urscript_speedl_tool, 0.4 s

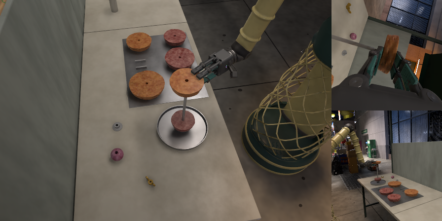R 123 635 604, -80 6 -60, -5 -100 -4, 30. Base. Camera 966, 0 82 58, 100 0 0

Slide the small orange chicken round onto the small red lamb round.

speedl(in_tool([0.002, -0.026, 0.001, 0.00, 0.00, 0.00]), a=5)
rq_move(232)
set_base([0.000, 0.000, 0.000])
